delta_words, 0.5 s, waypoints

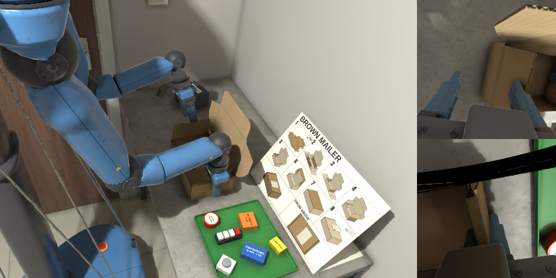R 104 904 749, 5 100 2, 37 0 -93, 13. L 0 789 1008, 29 94 -17, 36 -27 -89, 74. Base. Camera 1726, 6 66 75, 100 -9 0

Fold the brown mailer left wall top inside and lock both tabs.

R near 1 tipaway 0 close 13 L right 20 down 40 near 60 tipnear 2 cw 1 tipleft 1 close 5 B500500500
